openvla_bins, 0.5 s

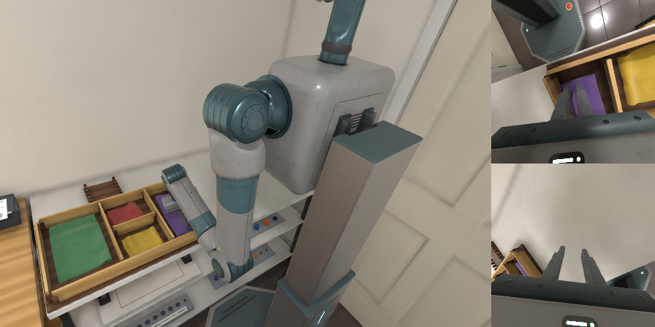R 6 32 1256, -48 68 56, 85 52 10, 40. L -226 244 1068, 6 78 63, -90 31 -31, 15. Base. Camera 855, 12 -82 -56

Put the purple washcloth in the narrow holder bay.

128 128 128 128 128 128 80 130 123 125 128 127 129 45 128 128 128
